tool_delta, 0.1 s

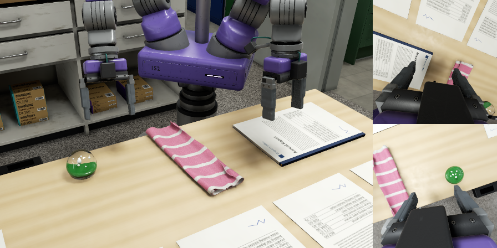R -170 479 833, 10 90 -43, -94 -5 -34, 94. L 233 448 811, 7 98 -17, -77 -6 -64, 94. Camera 602, 1 52 85, 100 -2 0

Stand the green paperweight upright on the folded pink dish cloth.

R507557521500503508500 L511461489504487498500
